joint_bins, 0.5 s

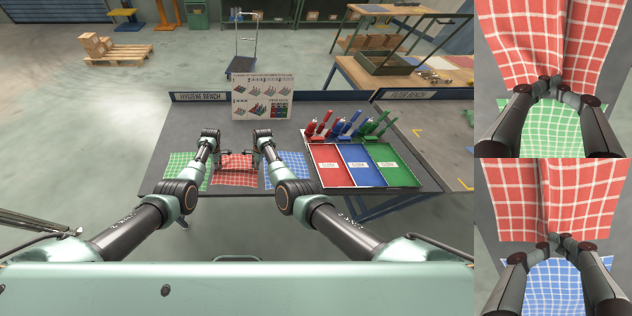R joints 41 -13 40 -8 -82 10, 601 -101 41, -1 4 -100, 100 -1 -1, 0, tips 0 0 142, 12 1 145, -12 10 147. L joints 41 -13 40 -7 -81 9, 601 102 40, -1 -4 -100, -100 0 1, 0, tips 0 1 141, 12 6 143, -12 -10 144. Torso joints 860. Base. Head 0 54. Camera 129 0 772, 59 0 -81, 0 -100 0

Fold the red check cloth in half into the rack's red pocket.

127 125 130 124 126 130 113 128 100 128 128 155 128 128 153 127 127 130 129 134 128 126 0 128 128 128 128 128 128 128 129 128 128 128 128 128 128 128
